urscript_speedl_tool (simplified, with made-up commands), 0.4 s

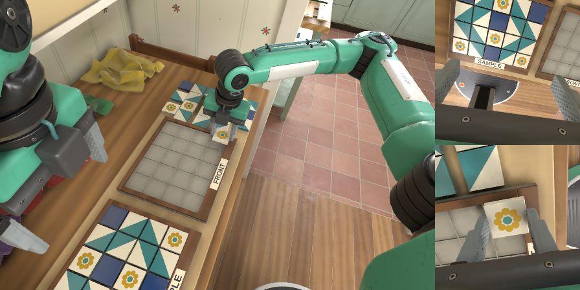R 65 532 468, 0 100 0, 95 0 -33, 45. L -148 280 138, 0 100 0, 25 0 97, 110. Base. Camera 1435, 7 78 62, 100 -9 0

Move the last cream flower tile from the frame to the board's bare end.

right: speedl(in_tool([0.104, 0.083, 0.016, 0.00, 0.00, 0.00]), a=5)
right: rq_move(162)
left: speedl(in_tool([-0.001, 0.000, 0.000, 0.00, 0.00, 0.00]), a=5)
left: rq_move(0)
set_base([0.000, 0.000, 0.000])
